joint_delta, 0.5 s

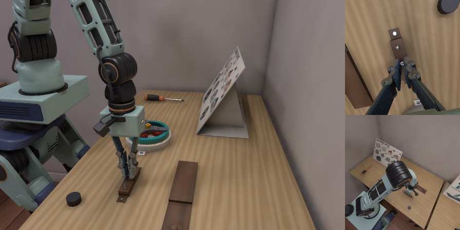R joints 37 33 12 125 -16 23 -103, 374 -175 45, 0 0 -100, -100 -1 0, 8. Torso joints 355. Base. Camera 600 -701 466, -17 89 -42, 98 19 -1

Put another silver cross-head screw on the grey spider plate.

R498470513508510522505498 B500500500
